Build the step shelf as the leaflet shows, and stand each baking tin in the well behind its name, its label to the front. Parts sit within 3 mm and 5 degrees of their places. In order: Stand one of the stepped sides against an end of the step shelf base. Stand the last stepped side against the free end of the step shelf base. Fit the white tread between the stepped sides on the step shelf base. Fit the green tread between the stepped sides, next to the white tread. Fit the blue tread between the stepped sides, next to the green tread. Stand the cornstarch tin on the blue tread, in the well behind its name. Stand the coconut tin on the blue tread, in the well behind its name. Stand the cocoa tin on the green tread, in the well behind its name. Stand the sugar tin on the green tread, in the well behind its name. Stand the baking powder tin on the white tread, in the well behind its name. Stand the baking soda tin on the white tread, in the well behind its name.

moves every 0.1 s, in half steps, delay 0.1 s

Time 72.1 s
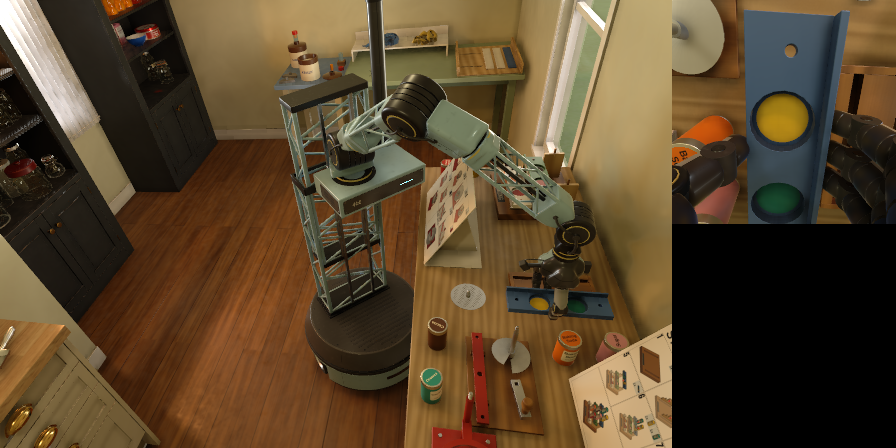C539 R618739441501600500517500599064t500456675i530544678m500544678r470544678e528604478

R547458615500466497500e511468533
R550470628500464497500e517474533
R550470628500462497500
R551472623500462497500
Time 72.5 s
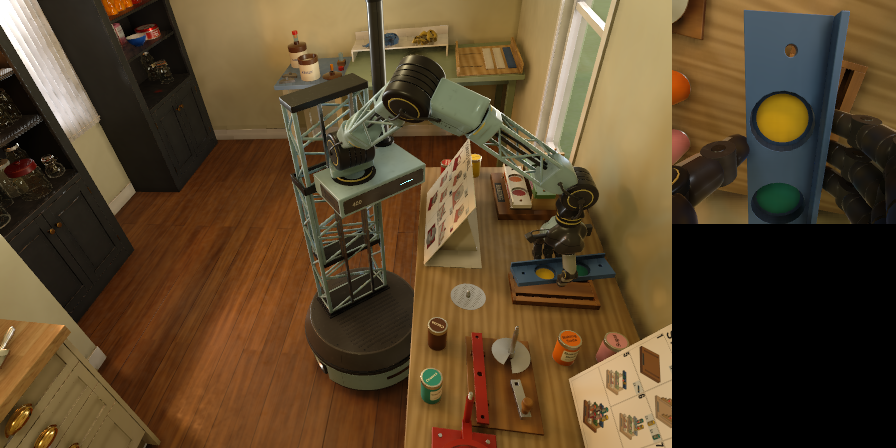C539 R627732461503600500496501600064t500456675i530544678m500544678r470544678e530599483

R553472620500460497500
R550476618500460497500
R548476621498458496500
R549474622498458496500
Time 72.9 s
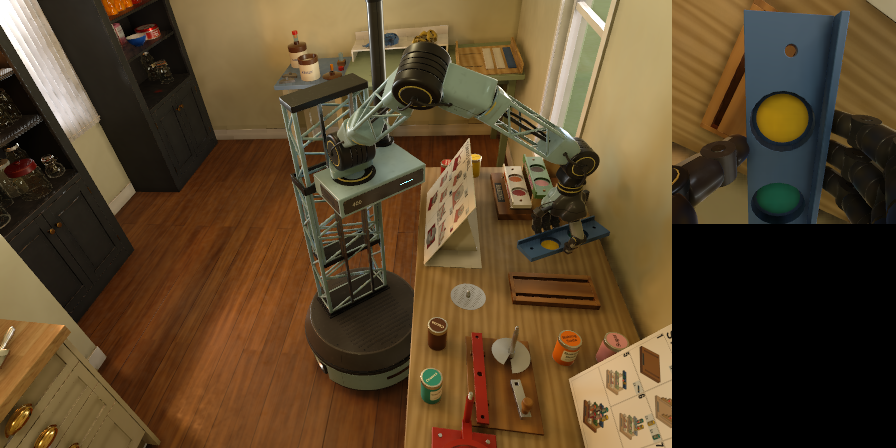C539 R637726485505600500469502595064t500456675i530544678m500544678r470544678e536595490

R553472620498458496500
R555472619498458496500
R552472619497458497500
R548472624497458497500
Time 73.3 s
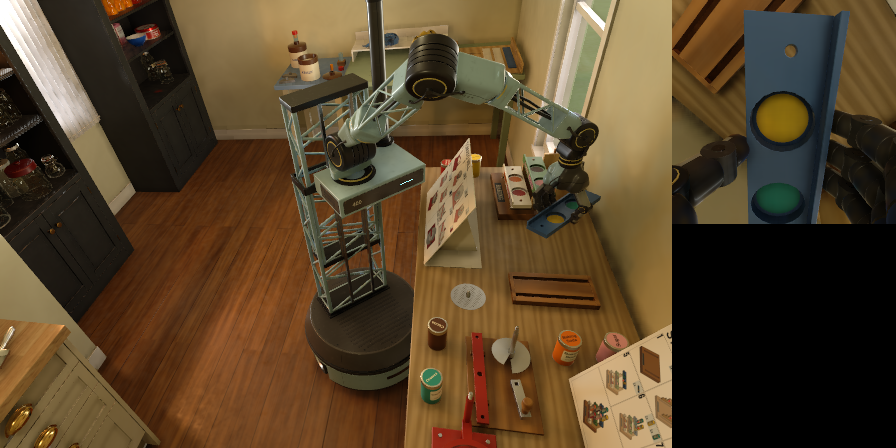C539 R648721510507600499442505581064t500456675i530544678m500544678r470544678e543594497

R548474626498458496500
R545470624498460496500
R545464621497460497500e546510533
R548464621495462496500e550514537
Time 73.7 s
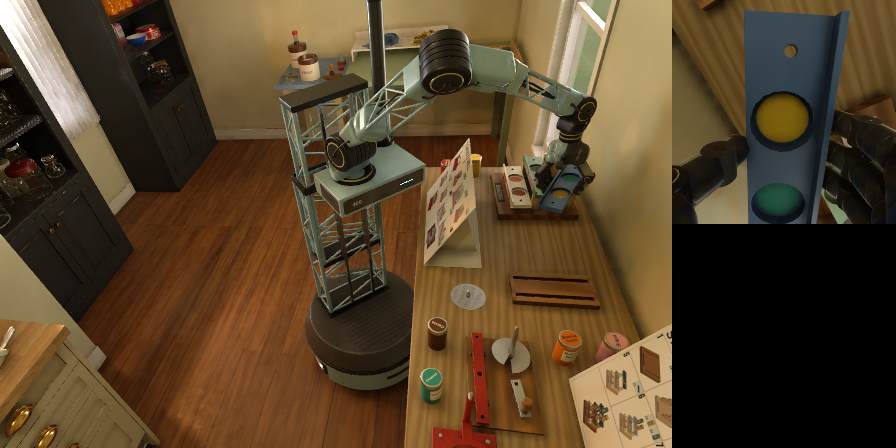C539 R658715538509600499419508558064t500456675i530544678m500544678r470544678e555595506

R550470620495462496500
R551472623498462496500
R551476623497464497500
R548502614495466496500
